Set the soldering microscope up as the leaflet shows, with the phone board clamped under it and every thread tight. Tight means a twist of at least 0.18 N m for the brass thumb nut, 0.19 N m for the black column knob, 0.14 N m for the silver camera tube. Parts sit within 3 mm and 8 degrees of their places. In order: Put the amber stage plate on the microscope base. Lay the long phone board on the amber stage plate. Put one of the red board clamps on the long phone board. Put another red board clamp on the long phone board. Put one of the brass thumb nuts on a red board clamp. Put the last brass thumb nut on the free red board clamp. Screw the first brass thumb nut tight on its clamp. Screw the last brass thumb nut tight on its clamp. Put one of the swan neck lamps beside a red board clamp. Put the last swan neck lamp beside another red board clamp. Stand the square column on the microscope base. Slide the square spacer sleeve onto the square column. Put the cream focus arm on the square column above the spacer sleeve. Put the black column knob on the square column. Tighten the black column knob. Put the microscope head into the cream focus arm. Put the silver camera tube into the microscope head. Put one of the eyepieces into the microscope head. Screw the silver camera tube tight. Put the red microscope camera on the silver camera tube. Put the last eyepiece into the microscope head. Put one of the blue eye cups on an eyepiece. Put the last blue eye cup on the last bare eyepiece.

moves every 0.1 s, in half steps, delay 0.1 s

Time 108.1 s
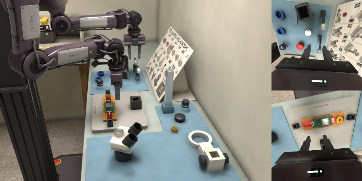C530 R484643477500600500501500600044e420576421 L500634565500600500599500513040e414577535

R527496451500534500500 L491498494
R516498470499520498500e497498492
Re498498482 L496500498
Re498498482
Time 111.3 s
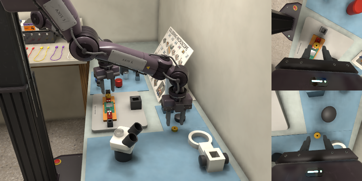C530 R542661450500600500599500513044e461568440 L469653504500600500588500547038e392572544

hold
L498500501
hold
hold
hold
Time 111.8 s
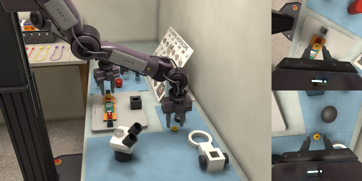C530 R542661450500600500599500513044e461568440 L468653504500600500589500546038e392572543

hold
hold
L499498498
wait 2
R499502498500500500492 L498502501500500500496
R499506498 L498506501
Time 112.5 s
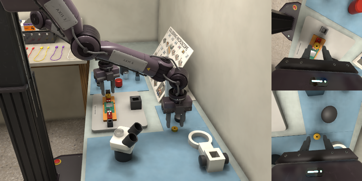C530 R542662450500600500599500513044e462568440 L469653504500600500589500546038e392572543

R500510500 L499508498
R498512501 L499510498500500500506
R497512499 L500512500500500500515
R497512499 L498512501
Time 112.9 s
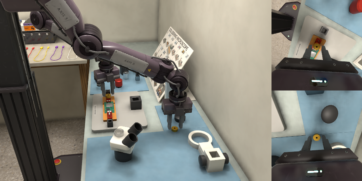C530 R542665450500600500599500513036e463567440 L469656504500600500589500546034e392572542

R500508500 L497508499
R500504500 L497504499
L497502499502500499485
R497500499
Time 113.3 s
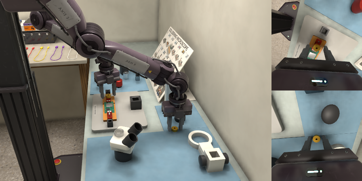C530 R542666450500600500599500513036e465566440 L469657504500600500589500546049e393573542

hold
L500498500
hold
hold
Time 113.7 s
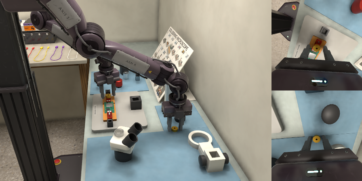C530 R542666450500600500599500513036e465566440 L469657504500600501589499546034e393573542

hold
hold
hold
R497498502
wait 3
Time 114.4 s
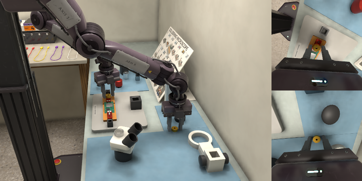C530 R542666451500600500599500513036e465566440 L469657504500600501589499546034e393573542

R497498499500500500476
hold
hold
hold
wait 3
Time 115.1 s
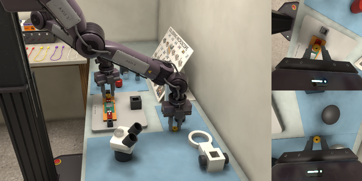C530 R542666451500600500599500513024e465566440 L469657504500600501589499546034e393573542

hold
hold
hold
hold
hold
L496500501
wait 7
L498500501
hold
hold
hold
L497500499500500500493
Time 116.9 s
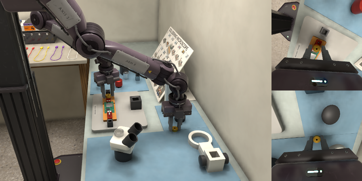C530 R542666451500600500599500513024e465566440 L468658504500600501589500546034e393572542

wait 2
L498498501500500500504
hold
L497498499500500500493
hold
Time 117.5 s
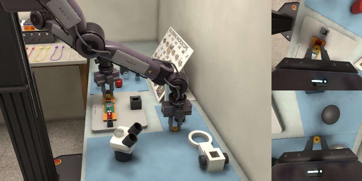C530 R542666451500600500599500513024e465566440 L468657504500600501589500546027e392572542

hold
L500500500500500500504
L497500499500500500504
hold
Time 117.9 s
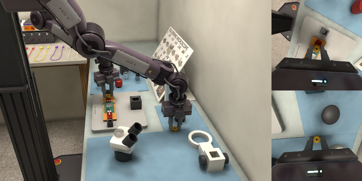C530 R542666451500600500599500513024e465566440 L468657504500600501589500546025e392572542

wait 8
L500498500
hold
hold
hold
hold
hold
hold
L499498498500508500500
L499498498500520500500
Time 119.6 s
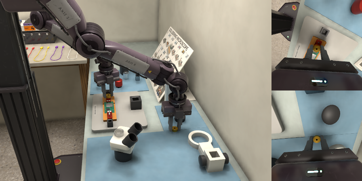C530 R542666451500600500599500513024e465566440 L468657504500600501590500544025e393572542

L499498498499528498500
L499498498499530498500
L499498498500530500500
L497498499500530500500
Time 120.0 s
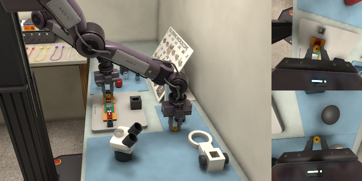C530 R542666451500600500599500513024e465566440 L468657504500600500597500524025e393572545

L497498499500530500500
L497498499500530500500
L497498499500530500500
L497498499500530500500
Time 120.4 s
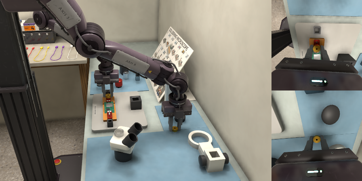C530 R542666451500600500599500513024e465566440 L468657504500600500600500500025e394572547

L497498499500530500500
L497498499500530500500
L497498499500530500500
L497498499500528500500
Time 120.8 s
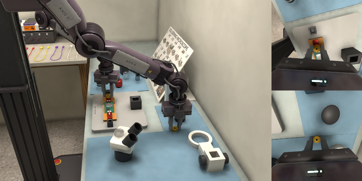C530 R542666451500600500599500513024e465566440 L468657504500600500597500474025e396572550

L499498498500528500500
L499498498500530500500
L499498498500530500500
L499498498500530500500
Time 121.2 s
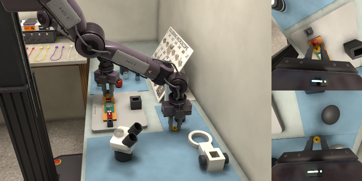C530 R542666451500600500599500513024e465566440 L469657504500600500588500453025e398572552

L499498498500524500500
hold
hold
L497498499500506500500
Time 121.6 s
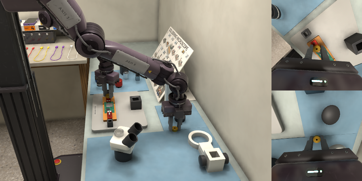C530 R542666451500600500599500513024e465566440 L469657504500600500584500446025e398572553

L499498498500532500500
L499498498500560500500
L499498498500572500500
L499498498502574499500
